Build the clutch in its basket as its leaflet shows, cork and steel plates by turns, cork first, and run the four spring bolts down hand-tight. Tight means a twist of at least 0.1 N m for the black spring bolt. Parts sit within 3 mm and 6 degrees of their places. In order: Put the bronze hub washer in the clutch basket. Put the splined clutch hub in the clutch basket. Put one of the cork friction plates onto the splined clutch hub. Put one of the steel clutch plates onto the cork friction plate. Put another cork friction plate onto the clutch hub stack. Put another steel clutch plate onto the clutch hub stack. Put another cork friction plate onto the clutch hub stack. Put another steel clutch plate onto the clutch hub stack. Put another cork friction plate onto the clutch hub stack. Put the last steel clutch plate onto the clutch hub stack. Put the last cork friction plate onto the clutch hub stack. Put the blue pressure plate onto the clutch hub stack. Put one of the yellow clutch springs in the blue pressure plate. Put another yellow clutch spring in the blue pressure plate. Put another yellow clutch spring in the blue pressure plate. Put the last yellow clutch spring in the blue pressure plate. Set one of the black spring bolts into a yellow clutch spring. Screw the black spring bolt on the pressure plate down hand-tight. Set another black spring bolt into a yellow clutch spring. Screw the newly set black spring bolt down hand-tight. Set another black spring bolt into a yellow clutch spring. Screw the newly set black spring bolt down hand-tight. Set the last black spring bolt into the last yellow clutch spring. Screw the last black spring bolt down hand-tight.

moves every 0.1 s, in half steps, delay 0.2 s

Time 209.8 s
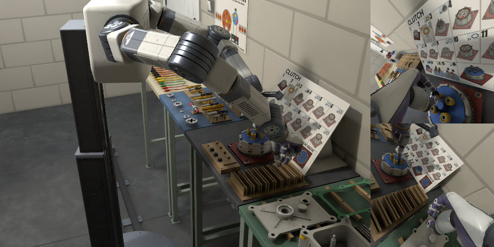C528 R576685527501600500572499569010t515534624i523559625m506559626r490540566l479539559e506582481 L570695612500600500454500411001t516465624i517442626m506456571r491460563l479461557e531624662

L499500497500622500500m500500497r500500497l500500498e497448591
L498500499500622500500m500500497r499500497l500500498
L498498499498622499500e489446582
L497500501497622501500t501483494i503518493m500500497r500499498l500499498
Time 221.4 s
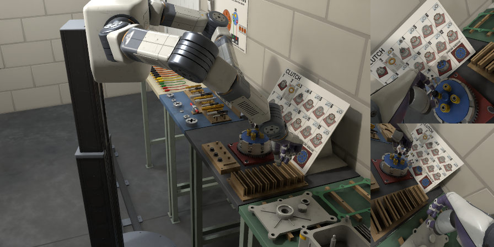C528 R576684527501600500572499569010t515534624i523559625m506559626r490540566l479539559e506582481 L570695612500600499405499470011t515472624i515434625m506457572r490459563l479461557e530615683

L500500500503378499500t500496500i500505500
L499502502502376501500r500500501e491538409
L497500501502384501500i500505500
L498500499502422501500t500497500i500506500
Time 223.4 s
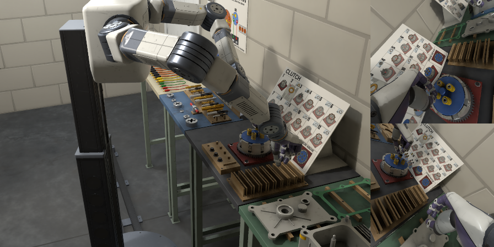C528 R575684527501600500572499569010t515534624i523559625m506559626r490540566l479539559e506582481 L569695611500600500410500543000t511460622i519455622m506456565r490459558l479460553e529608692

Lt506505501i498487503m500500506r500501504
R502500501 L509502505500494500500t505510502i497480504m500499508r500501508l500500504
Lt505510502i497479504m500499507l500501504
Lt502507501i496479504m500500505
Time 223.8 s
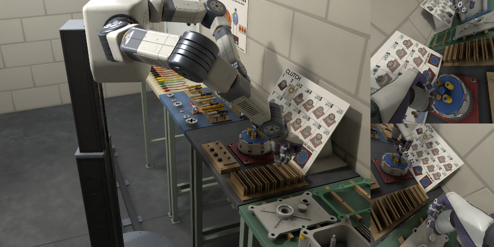C528 R575684527500600500572500569010t515534624i523559625m506559626r490540566l479539559e506581482 L568695611500600500413500549000t511463623i518454621m506457568r491460560l479460553e529605694

Li496481503l500500502
Li498494501r500500501l500500502
Li500502500
Ll501500502
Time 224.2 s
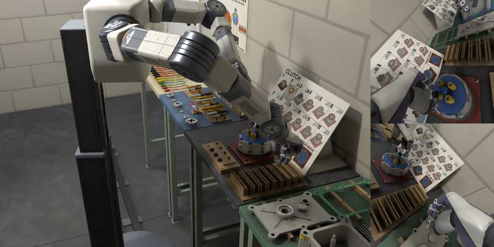C528 R576685527500600500572500569010t515534624i523559625m506559626r490540566l479539559e506581482 L570695612500600500412500548013t515472624i514430626m506456574r490460565l478461557e529605694

L499498497i501504499
hold
Li500501500
hold
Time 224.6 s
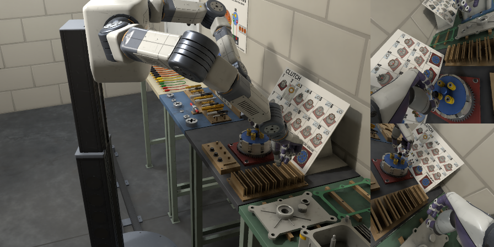C528 R575684527500600500572500569010t515534624i523559625m506559626r490540566l479539559e506581482 L570695612500600500412500547012t515472624i515434625m506456574r490460566l479461559e529606693

hold
L498500499
L498500499500480500500
L498500499500444500500e503530479
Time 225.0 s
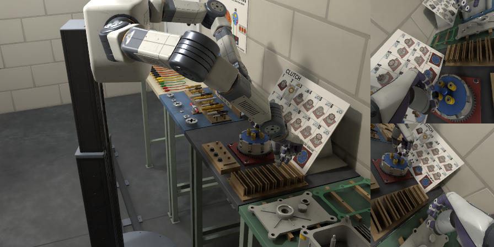C528 R576684527500600500572500569010t515534624i523559625m506559626r490540566l479539559e506581482 L570695612500600500412500547012t515472624i515434626m506456574r491460566l479461560e529606693

L500502500499416502500
L500500500500404500500e509544445
L500500500502400501500
L498500499502400501500e510542425
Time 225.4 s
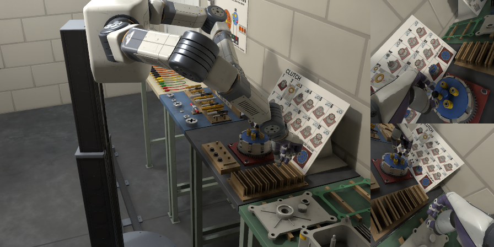C528 R576685527500600500572500569010t515534624i523559625m506559626r490540566l479539559e506581482 L570695612500600499400500509012t515472624i515434626m506456574r491460566l479461560e529610690

L498502499502400501500
L500500500500400500500e502540422
L500500500500400500500t500495500i500506500
L500500500502400501500
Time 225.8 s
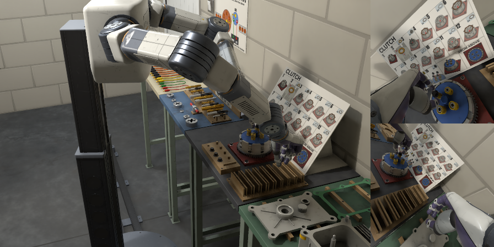C528 R576685527500600500572500569010t515534624i523559625m506559626r490540566l479539559e506581482 L570695612500600499417500445012t515472624i515434626m506456574r491460566l479461560e531619677

L498502499502420501500i501506500e496524437
L500500500502456501500t500496500i501505500
L500500500t500496500i500502499
L500500500500498500500t500500499i500504499
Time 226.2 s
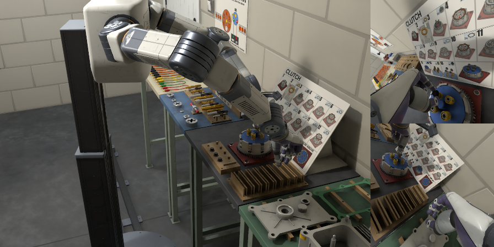C528 R576685527500600500572500569010t515534624i523559625m506559626r490540566l479539559e506581482 L570695612500600499462499407005t515467624i515439626m506456574r491460566l479461560e530626663

L498500499500520500500t500496498i501509497m500500499r500499499l500500499
L500500500500556500500t501489496i503516495m500500497r500500497l500500498
L500500500500588500500t502482494i504522492l500500497
L501500498500600500500m500500497r500500497e505462573
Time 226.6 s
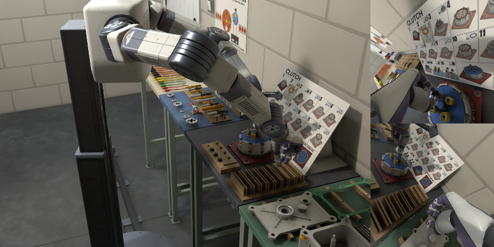C528 R576684527500600500572500569010t515534624i523559625m506559626r490540566l479539559e506581482 L570695612500600500457500410002t515465623i516441626m506456574r491460565l479461559e530626662

L499500497500600500500m500500497r500500497l501500497
L499500497500600500500m500500497e499456576
L499500497498600499500m500500497r499500497l501499498
L499500497498600499500m500500497r499500497l500500498e492454572
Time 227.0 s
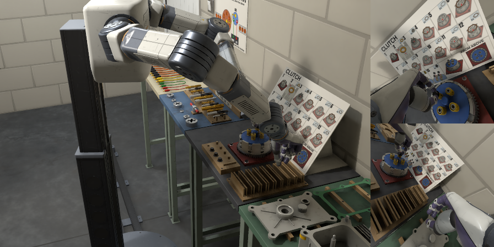C528 R576684528500600500572500569010t515534624i523559625m506559626r490540566l479539559e506581482 L570695612500600500410500456000t515464623i518442626m506456569r491460562l479461556e531620675

L498500499500600500500
L497500498499600502500t504484494i501518492m500500497r500499497l500500498e493448551
L497500498497580501500
L498498499497542501500t505485495i502517493m500500497
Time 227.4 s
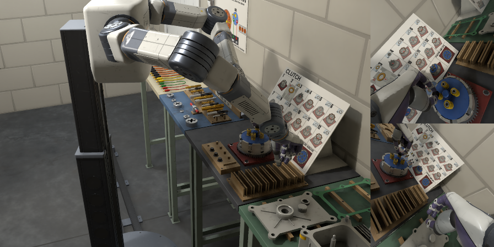C528 R576684527500600500572500569010t515534624i523559625m506559626r490540566l479539559e506581482 L570695612500600501403500523000t514464623i518442626m506456566r490460559l479461553e530611689

Lt502492498i502509497m500500499r499500500
L499500497t499500500i501500500m500500501r500501501l500500501
L499500497500496500500t499502500i501498500
Lt499504500i500497500m500500502
